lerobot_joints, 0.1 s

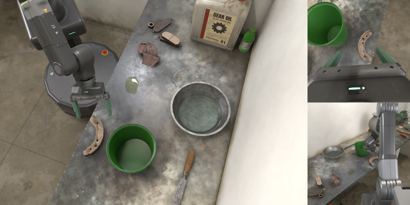R joints -1 45 89 139 -17 62, 640 17 869, 53 -18 -83, -40 -91 -6, 110. Torso joints 455. Camera 1070 88 1738, -39 16 -91, 43 90 -3
{"j1.pos": -1.1, "j2.pos": 45.2, "j3.pos": 89.3, "j4.pos": 139.0, "j5.pos": -17.0, "j6.pos": 62.4, "grip.pos": 100, "t1.pos": 455.0}

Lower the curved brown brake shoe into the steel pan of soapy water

{"j1.pos": -1.9, "j2.pos": 46.9, "j3.pos": 87.0, "j4.pos": 143.5, "j5.pos": -24.3, "j6.pos": 63.2, "grip.pos": 100, "t1.pos": 455.0}
